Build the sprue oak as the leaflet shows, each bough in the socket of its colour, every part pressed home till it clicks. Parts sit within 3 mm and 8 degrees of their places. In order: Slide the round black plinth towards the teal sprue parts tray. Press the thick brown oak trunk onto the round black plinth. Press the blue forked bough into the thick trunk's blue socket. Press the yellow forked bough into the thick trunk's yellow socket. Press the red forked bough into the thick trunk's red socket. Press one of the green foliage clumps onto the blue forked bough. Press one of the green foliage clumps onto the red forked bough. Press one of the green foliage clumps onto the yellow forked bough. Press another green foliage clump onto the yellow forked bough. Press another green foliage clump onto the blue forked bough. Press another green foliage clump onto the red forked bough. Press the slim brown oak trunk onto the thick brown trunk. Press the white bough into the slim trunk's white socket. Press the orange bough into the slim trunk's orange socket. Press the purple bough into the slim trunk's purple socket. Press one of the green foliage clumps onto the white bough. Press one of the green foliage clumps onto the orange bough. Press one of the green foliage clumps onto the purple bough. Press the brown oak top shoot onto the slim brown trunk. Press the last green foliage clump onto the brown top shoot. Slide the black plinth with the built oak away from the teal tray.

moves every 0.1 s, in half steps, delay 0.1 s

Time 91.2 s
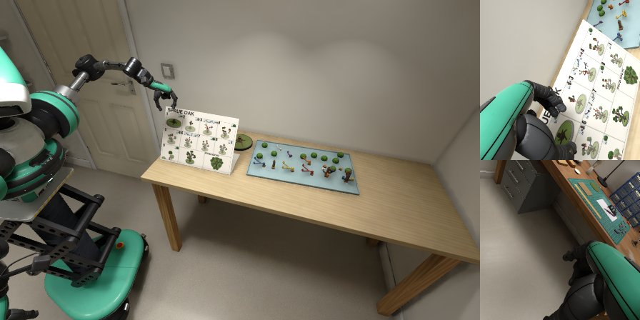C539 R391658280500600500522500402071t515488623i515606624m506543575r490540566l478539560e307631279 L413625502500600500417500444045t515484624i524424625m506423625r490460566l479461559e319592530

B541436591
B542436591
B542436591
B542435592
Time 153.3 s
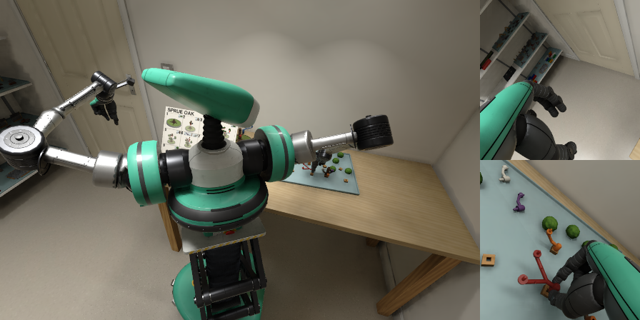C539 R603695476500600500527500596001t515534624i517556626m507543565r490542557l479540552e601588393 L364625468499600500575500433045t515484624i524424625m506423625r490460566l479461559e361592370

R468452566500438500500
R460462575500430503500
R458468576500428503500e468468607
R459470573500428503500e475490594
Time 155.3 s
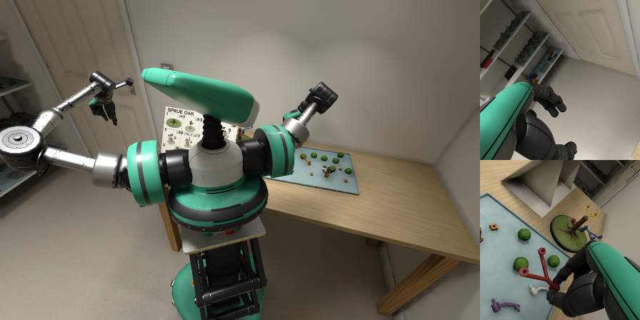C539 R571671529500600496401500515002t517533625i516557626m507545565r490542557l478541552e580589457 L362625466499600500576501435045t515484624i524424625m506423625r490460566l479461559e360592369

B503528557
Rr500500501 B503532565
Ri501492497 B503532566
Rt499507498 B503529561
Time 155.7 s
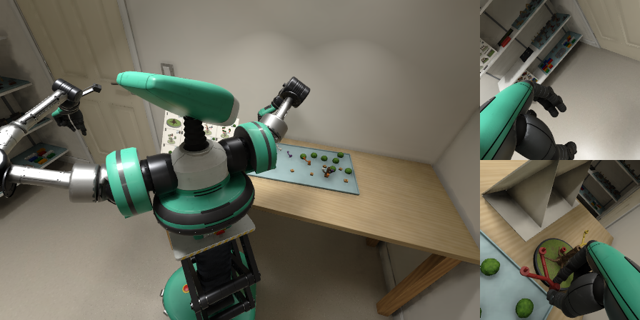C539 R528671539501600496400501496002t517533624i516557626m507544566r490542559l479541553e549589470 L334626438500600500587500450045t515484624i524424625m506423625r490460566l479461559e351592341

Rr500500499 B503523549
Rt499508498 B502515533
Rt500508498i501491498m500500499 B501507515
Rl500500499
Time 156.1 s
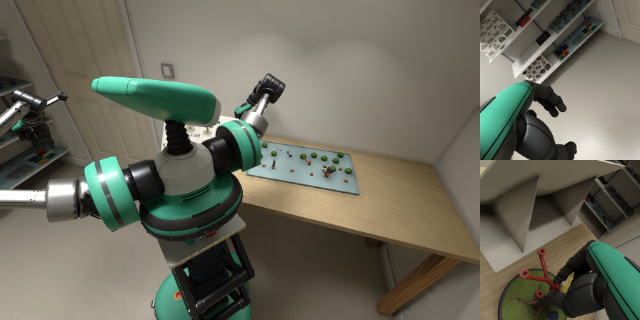C539 R505670541502600496401501486002t516534624i516557626m507544566r490542558l479541553e533589475 L322626421500600500591500459045t515484624i524424625m506423625r490460566l479461559e349592327

Ri502490497
Rm500501499r499501499l500501499
Rt500509497
Rm500500499r500501499
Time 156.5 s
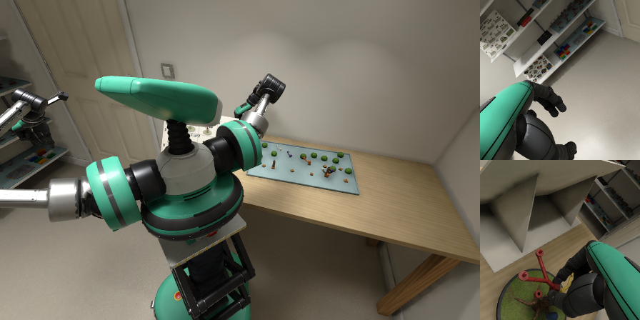C539 R506671541501600496401501486002t516533625i516556626m507545565r490542557l478541552e533589475 L323625422500600500591500459045t515484624i524424625m506423625r490460566l479461559e349592327

Rt501510497m500500499
Ri501490496r500500499l500500499
hold
hold
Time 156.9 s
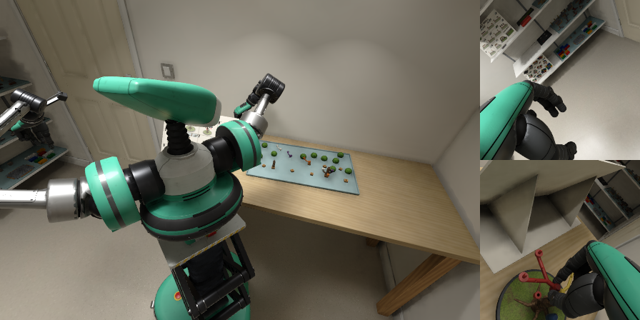C539 R505671541501600496401501486002t516533624i516556626m507545564r490543557l478542551e533589475 L323625422500600500591500459045t515484624i524424625m506423625r490460566l479461559e349592327

R500502500
R500522500
R500544500500498500500
R500550500
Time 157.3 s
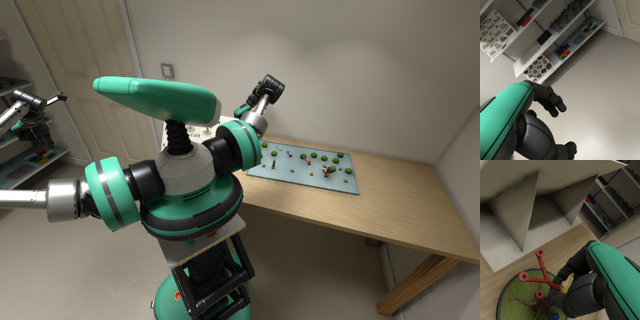C539 R505675541502600496401501485002t516533624i516556626m507545564r490543556l478542551e533591476 L322625421500600500591500459045t515484624i524424625m506423625r490460566l479461559e349592327

R500540500
R502522499
hold
hold
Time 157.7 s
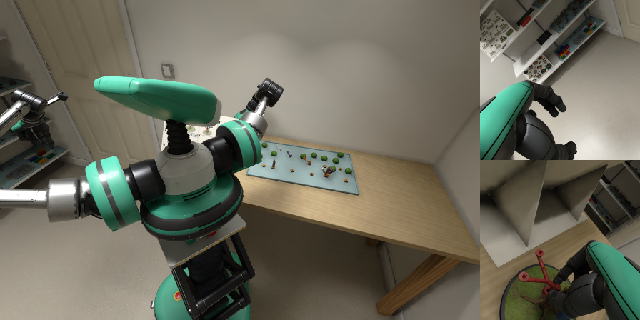C539 R506681541501600496401501485002t516533624i516556626m507545564r490543556l478542551e533594478 L323625422500600500591500459045t515484624i524424625m506423625r490460566l479461559e349592327

hold
hold
R498502501496492501500
R497506499494486502500
R497508499
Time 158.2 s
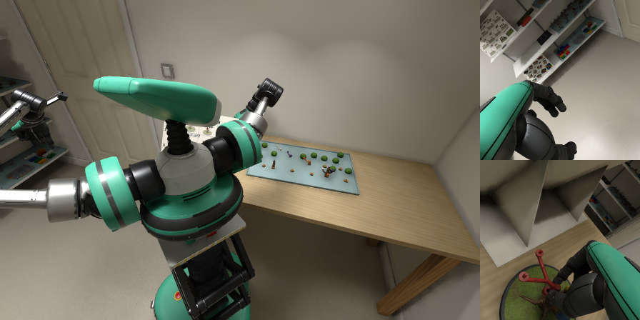C539 R505681541501600495402500482002t516533624i516556626m507545564r490543556l478542551e531596479 L323625421500600500591500459045t515484624i524424625m506423625r490460566l479461559e349592327

R500508500498496501500
R500508500
R499508498
hold
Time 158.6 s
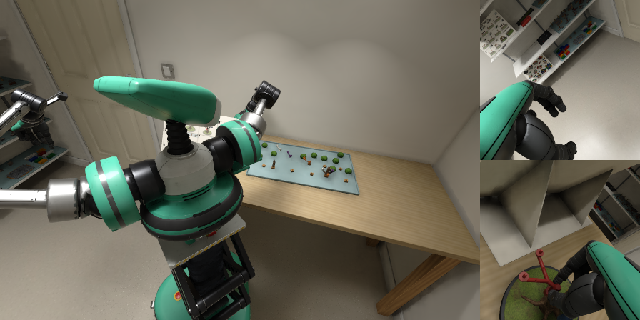C539 R505683541501600494402499478002t516533624i516556626m507545564r490543556l478542551e530598480 L323625422500600500591500459045t515484624i524424625m506423625r490460566l479461559e349592327

hold
hold
hold
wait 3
R500502500
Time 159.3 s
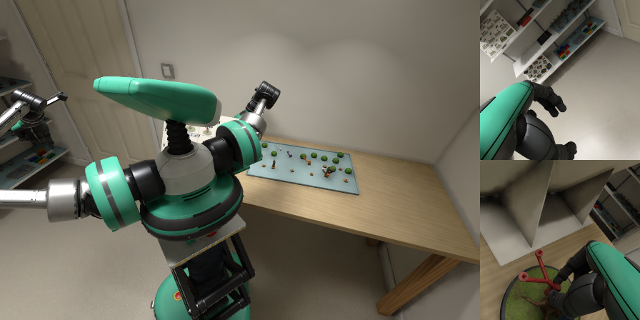C539 R505683541501600494402499478002t516533624i516556626m507545564r490543556l478542551e530598480 L323625422500600500591500459045t515484624i524424625m506423625r490460566l479461559e349592327

hold
hold
hold
hold
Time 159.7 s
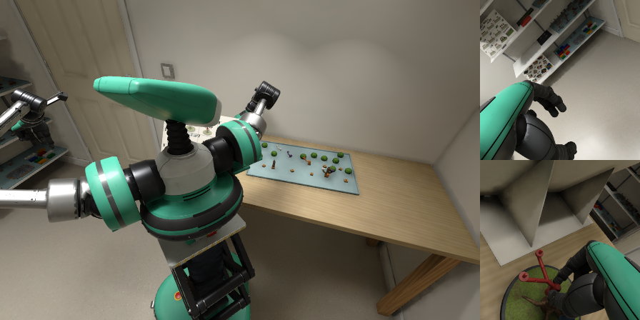C539 R505684541501600494402499478002t516533624i516556626m507545564r490543556l478542551e530598480 L323625422500600500591500459045t515484624i524424625m506423625r490460566l479461559e349592327

R500502500
R500506500
R500510500
R500508500
R500508500
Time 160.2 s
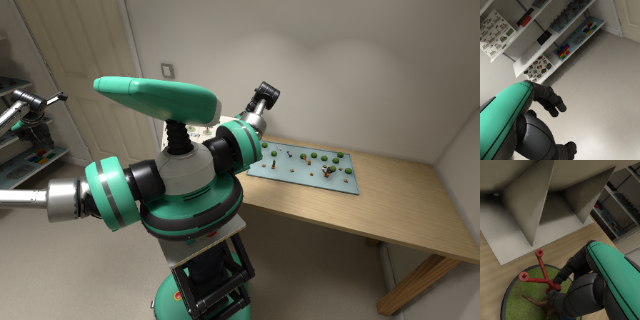C539 R505685541501600494402499479002t516533624i516556626m507545564r490543556l478542551e530599480 L323625422500600500591500459045t515484624i524424625m506423625r490460566l479461559e349592327

R500508500t500511497m500500499
R500508500i502489497r500501499
Rt500512496i502488496
Rt500513496
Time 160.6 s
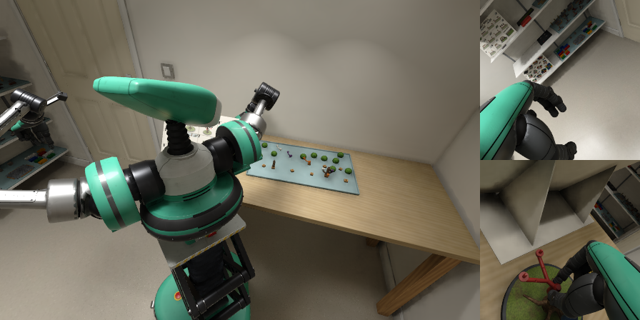C539 R505685541501600494402499479002t516533624i516555626m507545563r490543556l478542551e530599481 L323625421500600500591500459045t515484624i524424625m506423625r490460566l479461559e349592327

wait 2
R500502500
R500500500
R500500500
hold
R500500500
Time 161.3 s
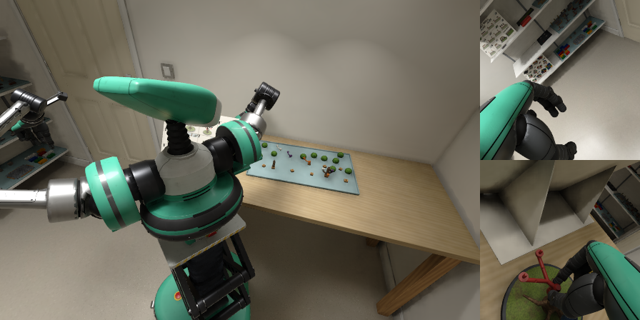C539 R505685541501600494402499479002t515533624i516556626m507545563r490543556l478542551e530599480 L323625421500600500591500459045t515484624i524424625m506423625r490460566l479461559e349592327

hold
hold
R500498500
R500496500
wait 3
R500498500t500506498i501494498
Rt501500500i500499500
Rt500499500i500501500
Rt500499500i500501500
Rt500498500i500502500
Rt500497500i500503500
Rt500492500i499510499m500498503r500498504l500499503
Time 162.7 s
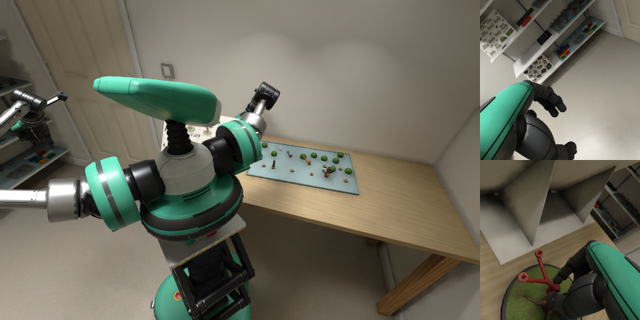C539 R505685541501600494402499479007t515530625i516559626m507545563r490543556l478542551e530599480 L323625422500600500591500459045t515484624i524424625m506423625r490460566l479461559e349592327

Rt500488500i499515499m500498505r500499503
Rt499485500i499517500m500499507r500498507l501498506
Rt500488500i500513500r500499504
Rt500494500m499501506r500500504l500500503
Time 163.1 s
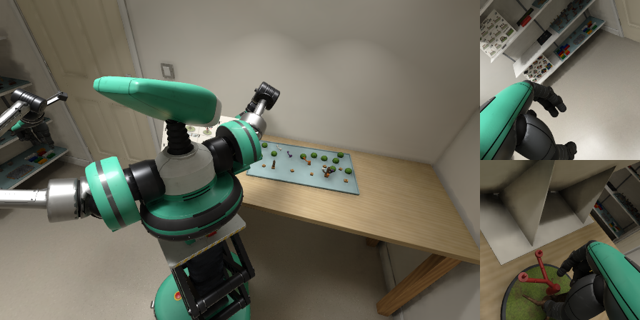C539 R505685541501600494402499478028t515516625i515575626m507543569r490541562l478539556e530599480 L323625422500600500591500459045t515484624i524424625m506423625r490460566l479461559e349592327

Rt500499500r500500502l500500502
Rm500500503r500500502
hold
Rr500499501l501500501
Rr500499501
R500490500
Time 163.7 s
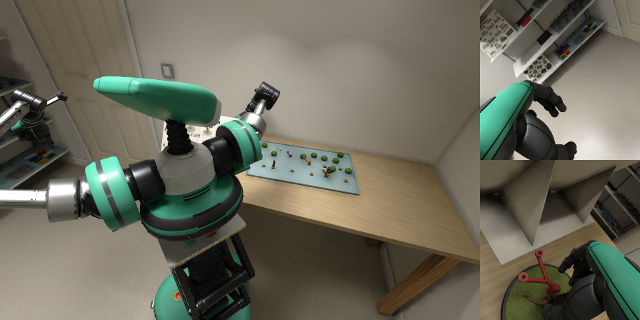C539 R505685541501600494402499478033t515513625i515580626m506543574r490540565l479539559e530599480 L323625422500600500591500459045t515484624i524424625m506423625r490460566l479461559e349592327

R500470500
R507446497500494500500
R522424490500486500500
R553434476503468501500
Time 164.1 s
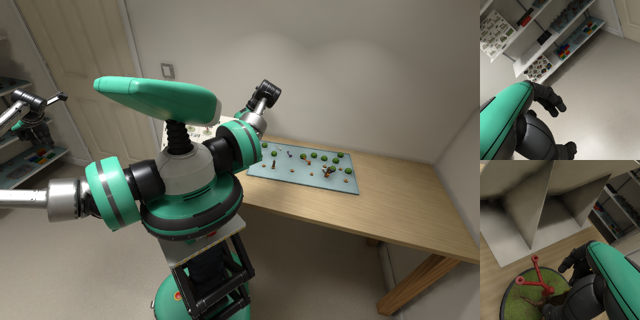C539 R507675541501600494403499474033t515513625i515580626m506543574r490540566l479539559e532594478 L322626422500600500591500459045t515484624i524424625m506423625r490460566l479461559e349592327

R593470458503450501500
R622504445500434500500
R632518442499428498500
R630522442500424500500
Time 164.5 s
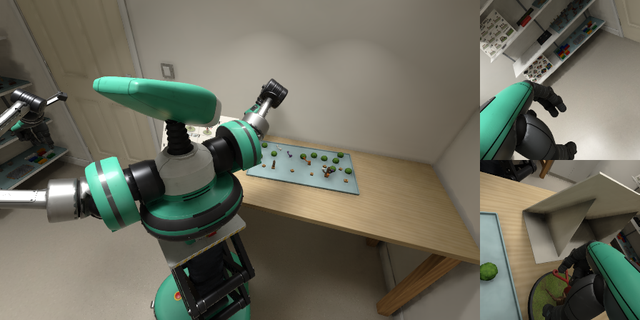C539 R526672532502600496418499442033t515513625i515580626m506543574r490540566l479539559e537594476 L323625421500600500591500459045t515484624i524424625m506423625r490460566l479461559e349592327

R624520444500422500500
R622518443497422499500e517502489
R620518444497422499500e518492485
R621520446498422501500e524488478
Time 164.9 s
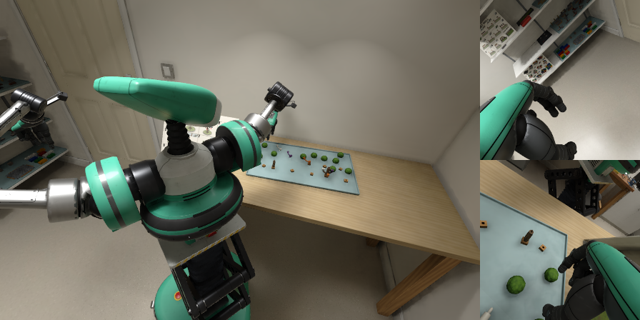C539 R551676521503600499459500409033t515513625i515580626m506543574r490540566l479539559e542596473 L323626422500600500591500459045t515484624i524424625m506423625r490460566l479461559e349592327

R619520447500422500500e526478473
R616520445500422500500e523472470
R616518445500422500500
R617518447497422499500
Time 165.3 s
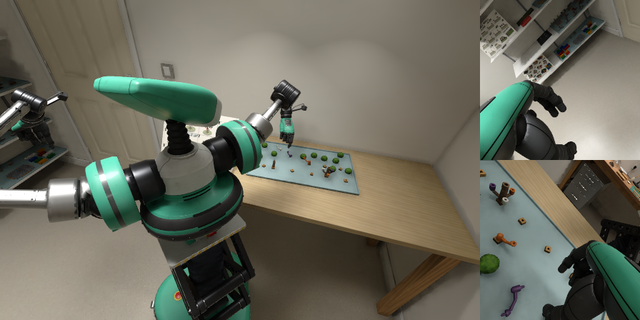C539 R578681509501600501519501402033t515513625i515580626m506543574r490540566l479539559e549590466 L323626422500600500591500459045t515484624i524424625m506423625r490460566l479461559e349592327

R619518447499422498500
R622520445497424499500
R624518444498424501500
R626520444498424501500
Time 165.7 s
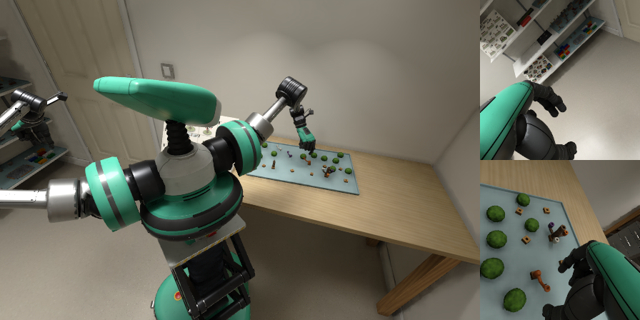C539 R602685499500600500567500425033t515513625i515580626m506543574r490540566l479539559e553585459 L322625422500600500591500459045t515484624i524424625m506423625r490460566l479461559e349592327

R630520442499424498500
R622520445499430498500
R608520451499440498500
R583524464499454498500
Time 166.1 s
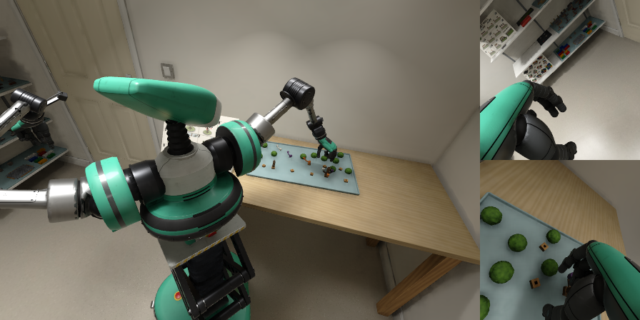C539 R624689489499600500592501461033t515513625i515580626m506543574r490540566l479539559e556584453 L323625421500600500591500459045t515484624i524424625m506423625r490460566l479461559e349592327

R554528478499468498500
R527526488499482498500
hold
hold
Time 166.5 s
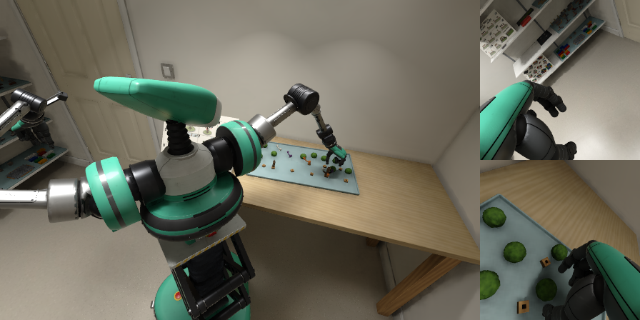C539 R634694485499600499598500479033t515513625i515580626m506543574r490540566l479539559e561588451 L323625422500600500591500459045t515484624i524424625m506423625r490460566l479461559e349592327

hold
hold
R502512499502500499500
R502526499
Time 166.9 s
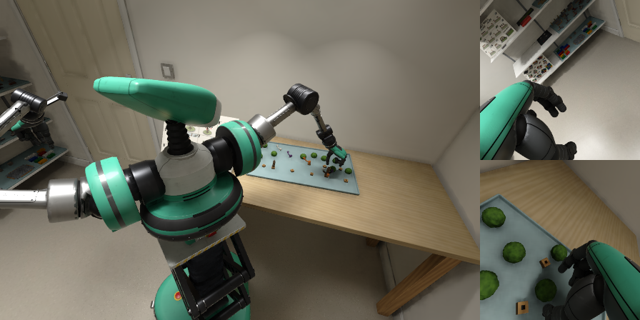C539 R634694485500600499598500479033t515513625i515580626m506543574r490540566l479539559e560588451 L323625421500600500591500459045t515484624i524424625m506423625r490460566l479461559e349592327

R501532497
R499528498
R500520500
R500514500
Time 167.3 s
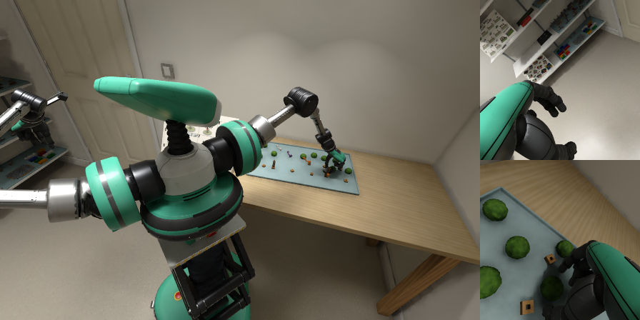C539 R634701485500600500598500479033t515513625i515580626m506543574r490540566l479539559e561593453 L323625422500600500591500459045t515484624i524424625m506423625r490460566l479461559e349592327

R500506500
hold
hold
R500500500t500505500i500495500
hold
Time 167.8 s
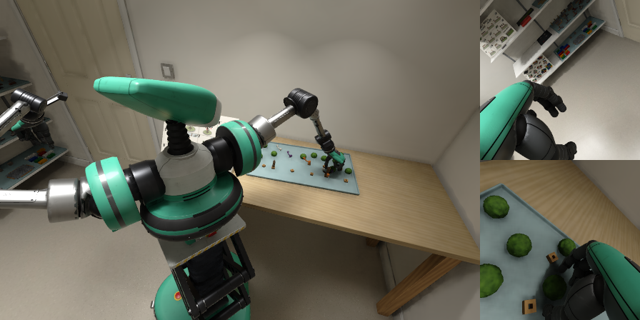C539 R634702485500600500598500480033t515514625i515580626m506543574r490540566l479539559e562593453 L323625422500600500591500459045t515484624i524424625m506423625r490460566l479461559e349592327

Rt500505500i500495500
Rt500504500i500495500
Rt500504500i500495500
Rt500504500i500495500
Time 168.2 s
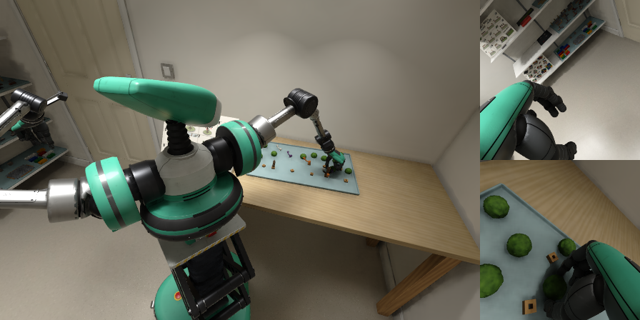C539 R634702485500600500598500479023t515520625i515573626m506543574r490540566l479539559e562593453 L323625422500600500591500459045t515484624i524424625m506423625r490460566l479461559e349592327

Rt500505500i500494500
Rt500505500i500494500
Rt500504499i500496499
Rt500509497i501491497m500500497r500501498l500500498
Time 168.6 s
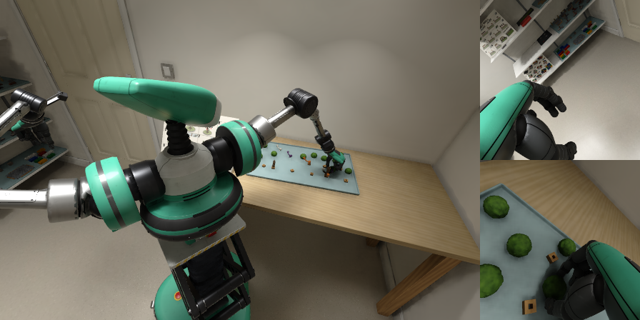C539 R634702485500600500598500479019t515522625i515569626m506543574r490540566l479539559e562593453 L323625422500600500591500459045t515484624i524424625m506423625r490460566l479461559e349592327

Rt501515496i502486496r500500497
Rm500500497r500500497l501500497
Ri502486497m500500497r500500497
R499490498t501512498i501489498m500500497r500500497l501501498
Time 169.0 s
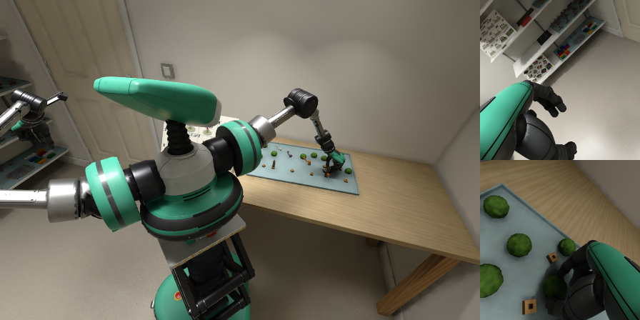C539 R634702485500600500598500479018t515523624i516568625m507543571r490540563l479539557e562593453 L323625422500600500591500459045t515484624i524424625m506423625r490460566l479461559e349592327

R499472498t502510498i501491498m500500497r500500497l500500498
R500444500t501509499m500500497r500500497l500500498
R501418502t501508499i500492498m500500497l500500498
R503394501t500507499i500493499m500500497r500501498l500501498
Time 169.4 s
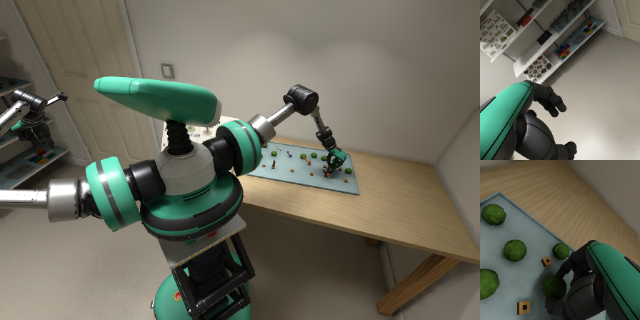C539 R634694485501600500598499479018t515523624i516568625m507544567r490540559l479540554e560589452 L323625422500600500591500459045t515484624i524424625m506423625r490460566l479461559e349592327

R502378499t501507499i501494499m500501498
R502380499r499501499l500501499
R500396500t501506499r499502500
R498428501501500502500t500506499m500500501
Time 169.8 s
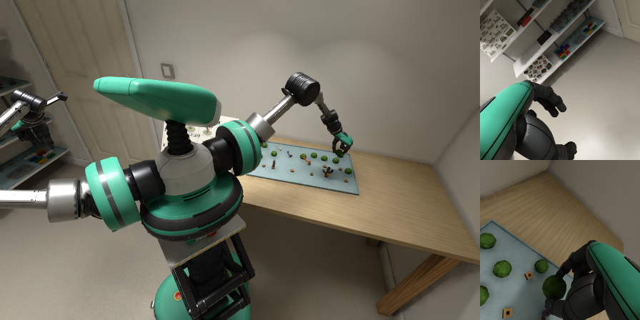C539 R634668485501600500598499479018t516523625i515569626m507544564r490542557l478541552e556574442 L322625421500600500591500459045t515484624i524424625m506423625r490460566l479461559e349592327

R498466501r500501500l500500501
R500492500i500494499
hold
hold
